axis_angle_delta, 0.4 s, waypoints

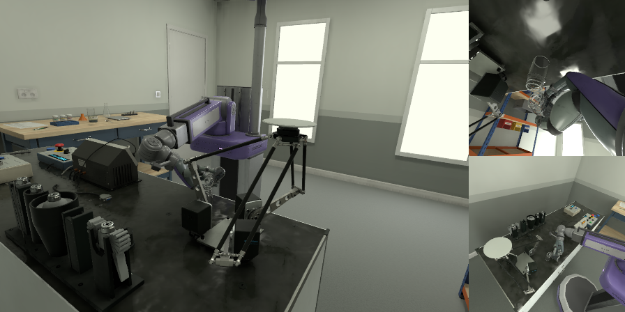R 469 294 94, -39 91 11, -28 0 -96, 33, tips 14 19 122, 24 66 123, 7 68 123, -8 29 64, -17 31 56. Camera 1115 765 400, -82 -50 -27, -53 85 4

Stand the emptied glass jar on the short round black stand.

position: 0.3 0.3 0.3; rotation: 0.12 0.82 -0.57 10.2; gripper: 1.8; thumb: 0.4 3.4 -1.2; index: -0.3 -1.8 -0.5; middle: -0.1 -1.8 -0.7; ring: 0.0 0.0 -0.1; little: 0.0 0.0 0.1
